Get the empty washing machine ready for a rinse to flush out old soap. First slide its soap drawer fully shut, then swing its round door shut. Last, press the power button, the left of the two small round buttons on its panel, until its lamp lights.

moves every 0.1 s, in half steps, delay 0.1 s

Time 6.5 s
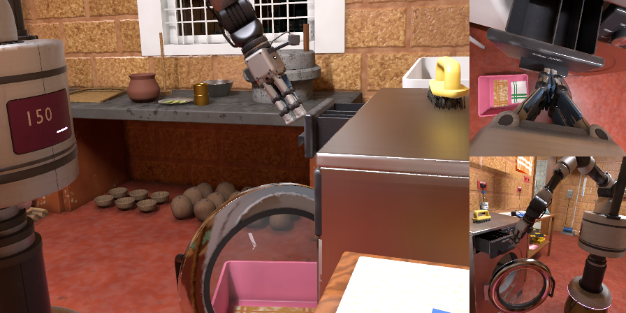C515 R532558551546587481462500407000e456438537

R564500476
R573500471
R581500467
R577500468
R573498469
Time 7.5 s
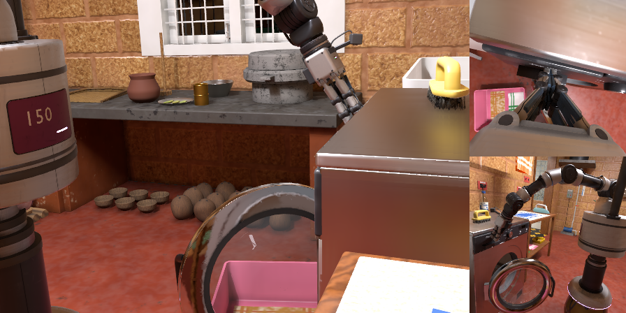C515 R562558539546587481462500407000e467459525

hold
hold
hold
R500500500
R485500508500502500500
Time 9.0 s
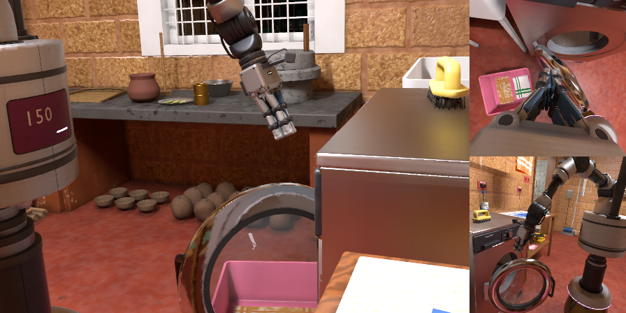C515 R522568555536591479448501414000e457445539

R411574522501520506500
R415574521503522503500
R417574513503520503500
R423570505503518503500
R432570490503518505500
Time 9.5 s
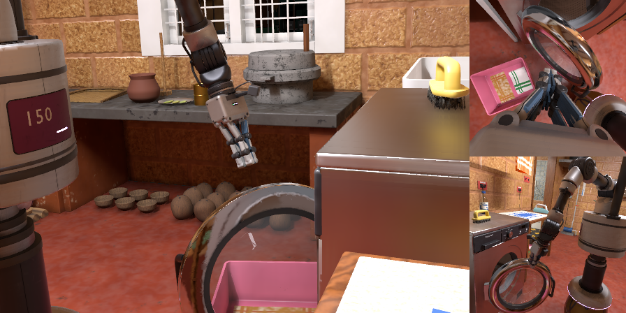C515 R500587560529592475434500425000e452454549

R445562477503516503500
R462552456
R482536443502504501500
R498526433
R507520428
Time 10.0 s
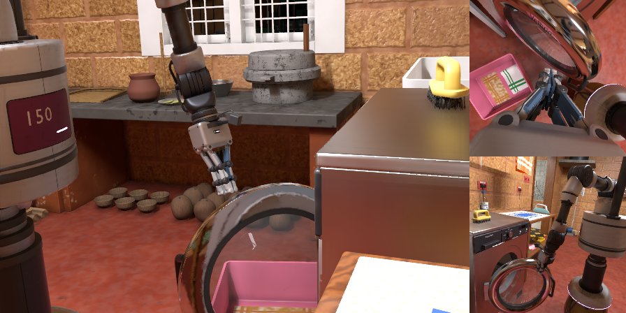C515 R490600550525593474427500432000e452462550

R510516425498498499500
R513510420497494497500
R518506417495490497500
R525504409495486495500
R530502412494484493500
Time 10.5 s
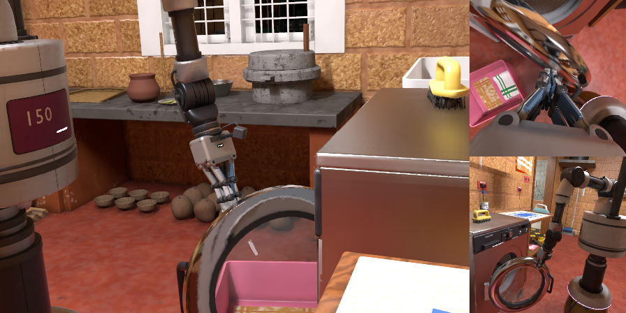C515 R493603531527592473430500428000e460463540

R531502416494484493500
R538502420494484493500
R544502419494484493500
R548502422494482491500
R551502425494482491500
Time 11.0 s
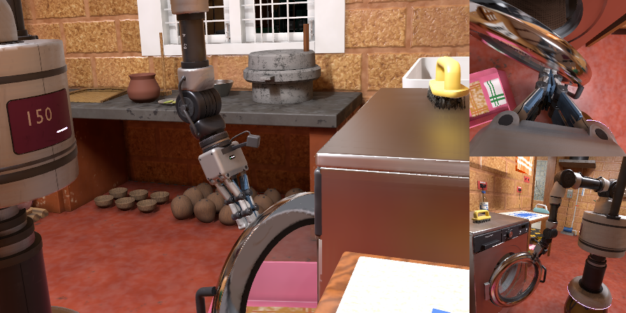C515 R503603509537589474441500419000e468464524

R555502431494484493500
R560500434494484493500
R557500440494484493500
R555500447496486493500
R551502456496488493500
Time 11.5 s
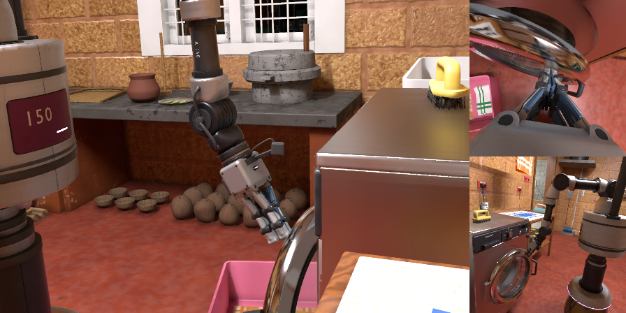C515 R517604493546586476454500411000e473468507

R547502464499490494500
R540500471499492496500
R535500477499494496500
R529500483497494497500
R521500486
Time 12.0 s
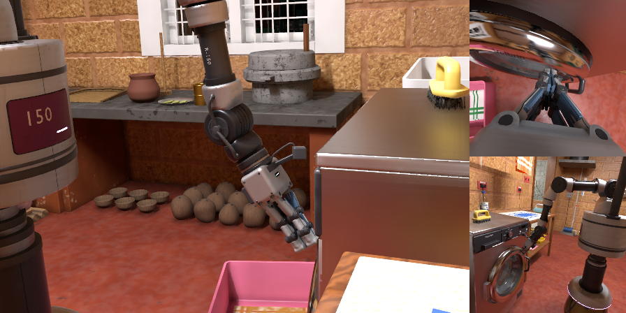C515 R528604485551583479461500408000e474471498

R513498493500498498500
hold
hold
R502496500499500496500
R490492502
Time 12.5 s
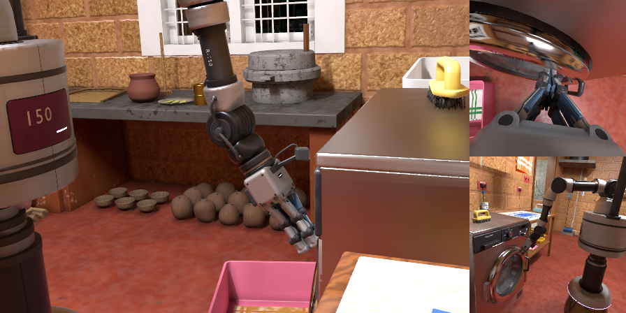C515 R528604484551583479463500407000e474472496

R468480512498498492500
R445466518495496489500
R438444517493492481500
R450424506492492477500
R467408494492492475500
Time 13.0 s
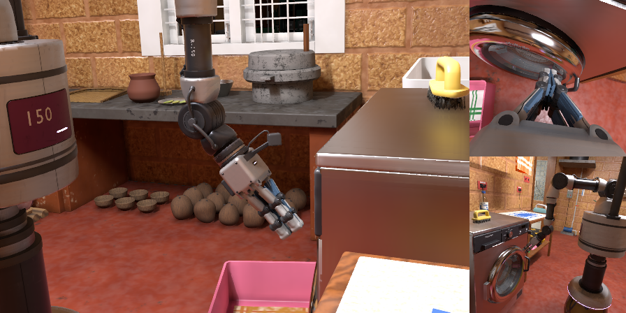C515 R518596487561577479467500406000e474466499

R487404483492494475500
R505414472493494479500
R516430467494496485500
R517452471
R512474481499498496500
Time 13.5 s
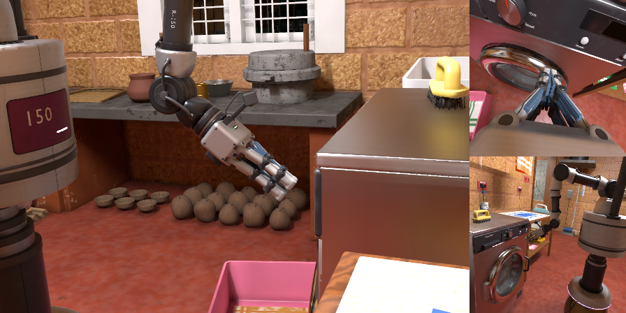C515 R518575481574564478471500404000e472453496

R508488490
R505496495
hold
hold
hold
R503498489500502500500
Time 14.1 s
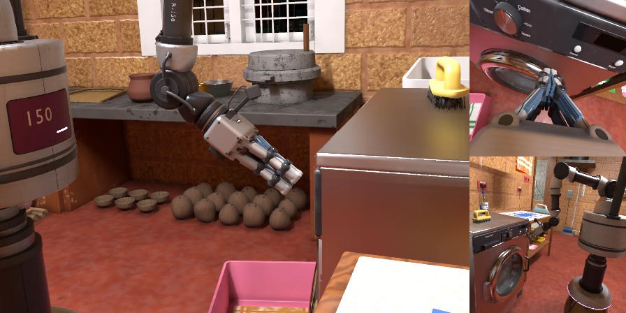C515 R519572479575563479472500404000e472450493

R509494477500504502500
R520490456501508504500
R528488439501510506500
R533490436501510506500
R536490446501510506500
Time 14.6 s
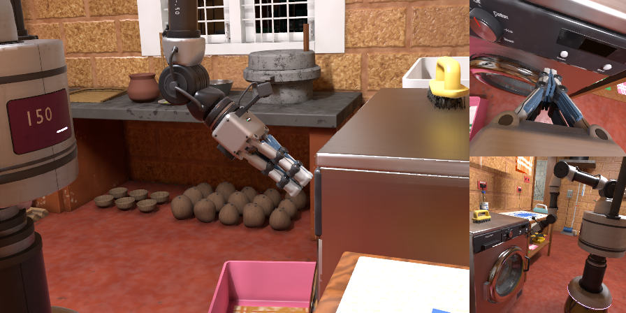C515 R523571469571565475467500406000e471447487

R534494465
R532496478500504502500
R524500488500502500500
R519498493
R511500495500502500500
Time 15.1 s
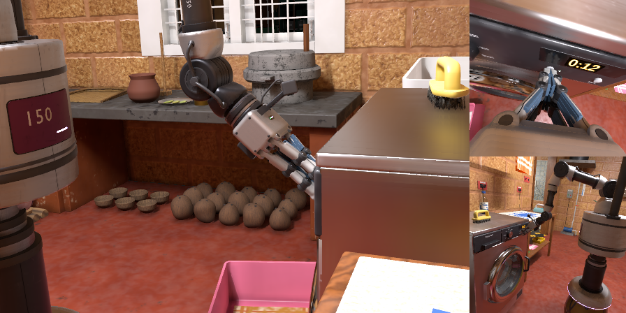C515 R531569462569567472463500407000e470446482

hold
hold
R500498500500500500500
R485496506500500502540
R459492517503500505540
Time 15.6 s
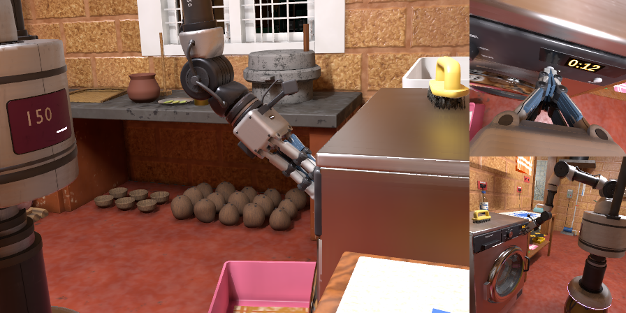C515 R531569462568568472462500407000e470446482

R433486527505500511540
R420474534506500515540
R416466535507500519540
R414460536509500520540
R414458536509500520540
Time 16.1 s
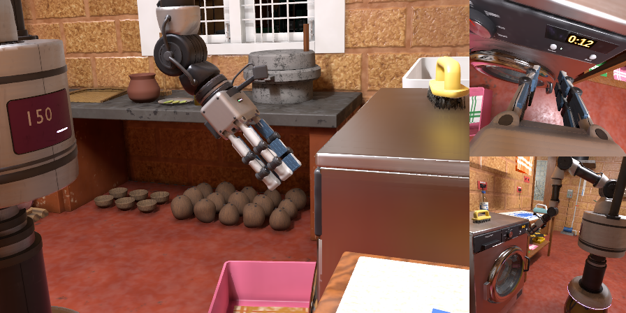C515 R513563469560576476462500407044e467435485

R414456536507500521540
R414456536507500521540
R418458533509500520540
R427464531509500518540
R446472522506500515536
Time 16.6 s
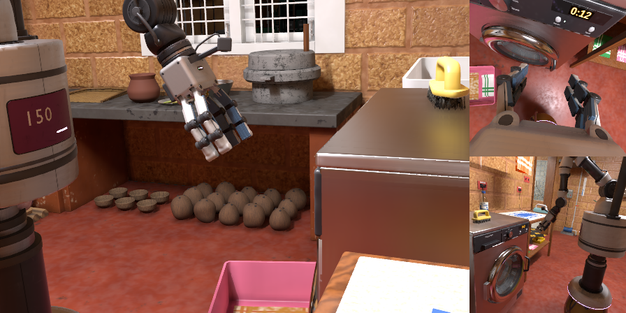C515 R492553478546587482462500407088e457417490

R465484515502500510500
R483492506
R493496504
R499498502500500502500
hold
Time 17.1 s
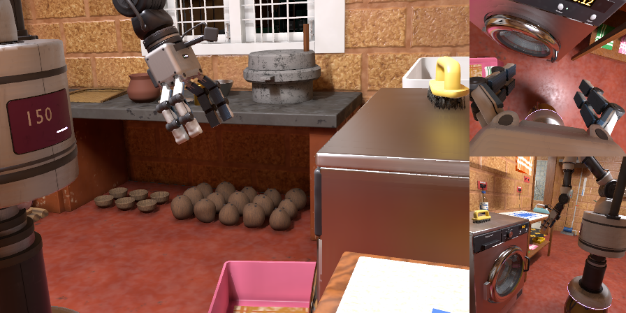C515 R485549481541590483462500407120e452410492

R500500500
hold
hold
hold
hold
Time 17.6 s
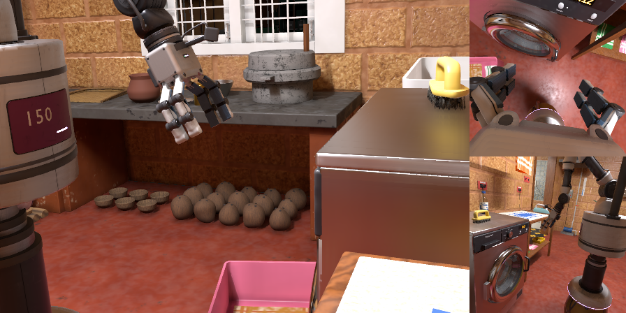C515 R485549481540590483462500407120e452410492

hold
hold
hold
hold
hold
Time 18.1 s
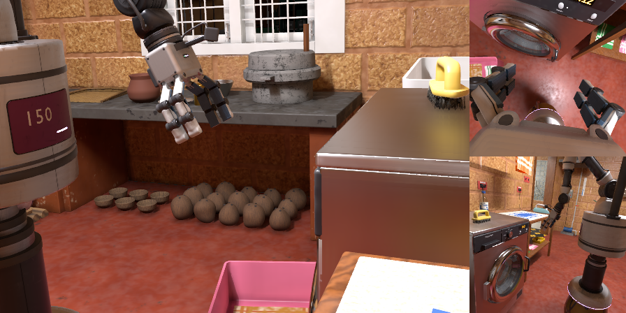C515 R485549481540590483462500407120e452410492

done
